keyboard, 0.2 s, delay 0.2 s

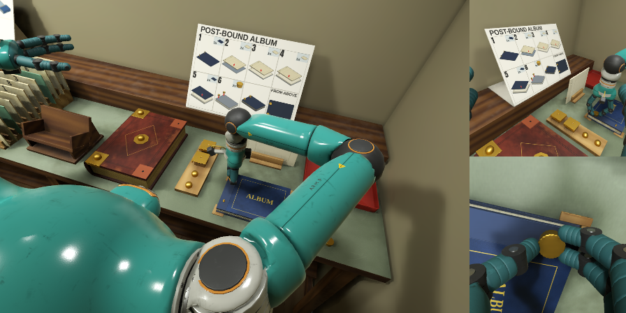R 40 635 512, 0 100 1, 0 -1 100, 15, tips 0 -15 144, 12 17 146, -12 17 146. L -395 292 597, 92 7 39, 39 -3 -92, 126, tips 0 75 145, 12 -74 147, -12 -74 147. Base. Camera 676, 5 72 69, 100 -7 0

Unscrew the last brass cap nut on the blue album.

R> d1 f1 q12 x14
